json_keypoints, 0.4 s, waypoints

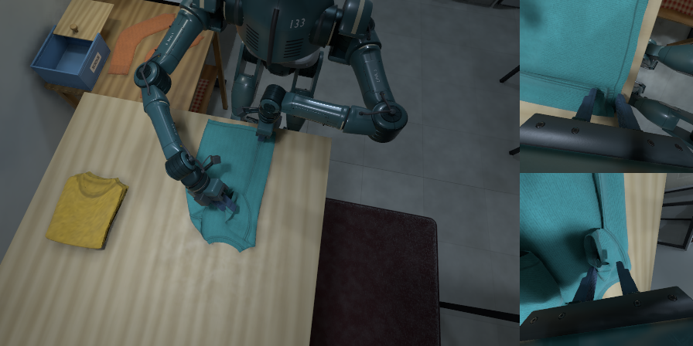R 617 0 45, 19 63 -75, -7 77 63, 36. L 331 33 35, 2 -10 -99, -100 -9 -1, 35. Base. Camera 774 118 884, -33 -6 -94, -28 96 4
{"right": {"points": [594.1, -75.3, 135.6, 619.0, -21.2, 27.8, 615.3, 21.9, 63.0]}, "left": {"points": [328.8, 45.6, 154.3, 303.3, 30.7, 34.8, 358.4, 35.5, 35.2]}, "base": [0.0, 0.0, 0.000]}

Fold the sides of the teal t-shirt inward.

{"right": {"points": [580.5, -101.9, 184.0, 600.5, -63.0, 68.8, 596.8, -15.5, 97.7]}, "left": {"points": [342.9, 67.8, 195.4, 317.0, 44.5, 77.2, 371.9, 50.7, 76.9]}}
